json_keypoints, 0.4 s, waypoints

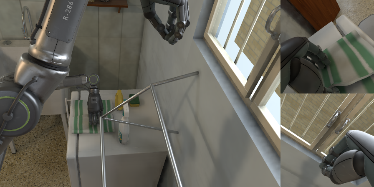R 669 4 920, 28 0 -96, 96 0 28, 0, tips 18 54 146, 27 61 150, 5 59 148, -15 61 145, -33 63 130. L 483 539 29, 0 -2 -100, -3 100 -2, 58, tips 18 -18 148, 25 -94 149, 5 -94 149, -15 -94 145, -33 -96 130. Camera 502 -491 1190, 18 72 -67, 98 -15 11
{"right": {"points": [635.6, 3.8, 1035.4, 659.0, 3.6, 917.3, 678.2, 3.6, 922.8], "thumb": [17.6, 53.7, 146.1], "index": [26.7, 61.5, 149.6], "middle": [4.9, 58.8, 148.1], "ring": [-14.6, 61.3, 144.8], "little": [-33.0, 63.2, 130.3]}, "left": {"points": [483.0, 541.4, 149.2, 481.5, 577.8, 28.4, 484.2, 499.8, 30.0], "thumb": [18.1, -17.8, 147.7], "index": [24.8, -93.6, 149.0], "middle": [4.7, -93.7, 148.6], "ring": [-14.6, -94.3, 145.1], "little": [-32.6, -96.4, 129.8]}}

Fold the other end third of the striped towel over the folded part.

{"right": {"points": [635.6, 3.8, 1035.5, 658.8, 3.5, 917.3, 678.5, 3.5, 922.9], "thumb": [20.9, 77.2, 134.7], "index": [23.2, 44.9, 141.7], "middle": [5.2, 53.3, 145.2]}, "left": {"points": [481.7, 627.5, 151.7, 479.8, 664.2, 31.0, 483.8, 586.4, 32.4], "thumb": [17.9, -17.4, 148.5], "index": [24.7, -93.1, 148.8], "middle": [4.5, -93.0, 148.6], "ring": [-14.5, -94.6, 145.2], "little": [-32.5, -96.5, 130.4]}}
